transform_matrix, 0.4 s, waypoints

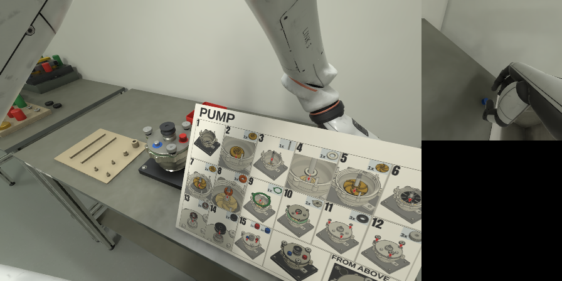R 501 -466 911, -14 0 -99, -31 -95 4, 15, tips 24 41 155, 25 93 157, 9 62 105, -14 57 94, -30 56 85. Camera 136 -216 1321, 76 17 -63, 18 -98 -5
matrix: 0.941 -0.306 -0.143 0.501 -0.309 -0.951 0.004 -0.466 -0.137 0.041 -0.990 0.911; gripper: 0.015; thumb: 0.024 0.041 0.155; index: 0.025 0.093 0.157; middle: 0.009 0.062 0.105; ring: -0.014 0.057 0.094; little: -0.030 0.056 0.085

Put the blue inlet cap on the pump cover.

matrix: 0.942 -0.302 -0.148 0.487 -0.306 -0.952 -0.005 -0.463 -0.140 0.050 -0.989 0.877; index: 0.025 0.092 0.157; ring: -0.014 0.057 0.093; little: -0.030 0.056 0.084
